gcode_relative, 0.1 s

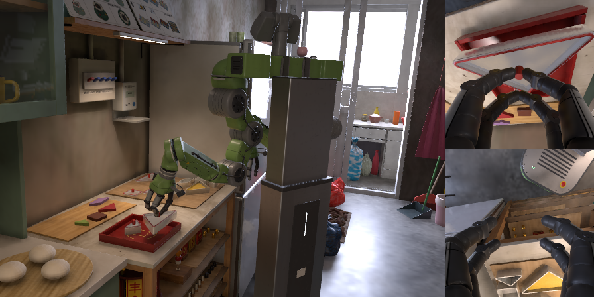R 326 -146 110, 0 0 -100, -46 89 0, 60, tips 18 -38 147, 18 37 147, -18 37 147, -18 -38 147. L 126 467 105, 32 11 -94, -34 94 0, 5, tips 18 9 145, 18 -12 146, -18 -5 145, -18 4 145. Base. Camera -1076 1086 616, 78 -59 -20, -60 -80 5

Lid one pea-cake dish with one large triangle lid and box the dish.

T1 G91 G1 X0.0 Y0.0 Z0.0 A0.0 B0.0 C0.0 S60.1
T2 G91 G1 X0.0 Y-0.1 Z-4.0 A0.0 B0.0 C0.0 S0.0
